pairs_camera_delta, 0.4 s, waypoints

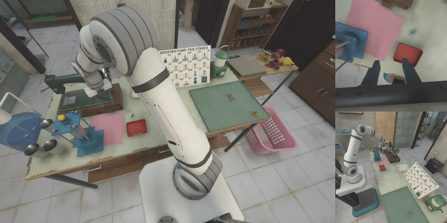R -322 -48 700, 0 58 81, 78 -51 36, 45. Base. Camera 801, 0 -58 -81

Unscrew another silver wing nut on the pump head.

position x=-47 y=+8 z=-89 rotation rx=-0.2 ry=+4.9 rz=+6.7 grip=-1 | base forward=+0 left=+0 turn_left=+0.0
